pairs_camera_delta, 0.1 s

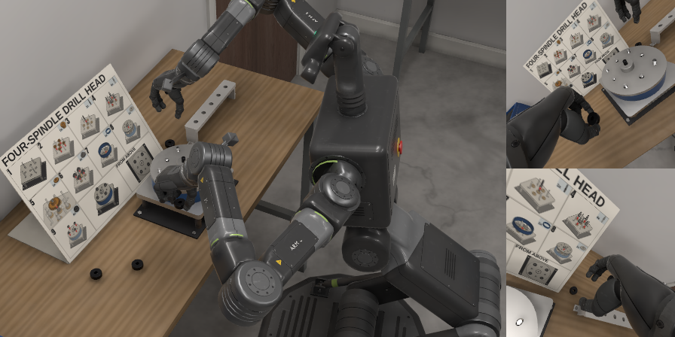R -217 -152 1968, 1 73 68, -81 -40 43, 42, tips 15 18 124, 23 75 125, 6 75 125, -10 41 66, -21 39 60. L -166 77 1722, 0 73 68, 84 37 -39, 12, tips 16 -28 124, 15 -65 125, 7 -45 63, -10 -43 56, -22 -42 50. Camera 1391, 0 -73 -68

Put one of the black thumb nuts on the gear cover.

R: position x=-5 y=-5 z=+15 rotation rx=-0.1 ry=-3.3 rz=-3.2 grip=+1 thumb thumb_x=+0 thumb_y=+0 thumb_z=+0 index index_x=+0 index_y=+0 index_z=+0 middle middle_x=+0 middle_y=+0 middle_z=+0 ring ring_x=+0 ring_y=+0 ring_z=+0 little little_x=+0 little_y=+0 little_z=+0 | L: position x=+2 y=-10 z=+6 rotation rx=+0.0 ry=-5.7 rz=-5.6 grip=-12 thumb thumb_x=+0 thumb_y=-9 thumb_z=-2 index index_x=+1 index_y=+9 index_z=-2 middle middle_x=+0 middle_y=+0 middle_z=+0 ring ring_x=+0 ring_y=+0 ring_z=+0 little little_x=+1 little_y=+0 little_z=+0
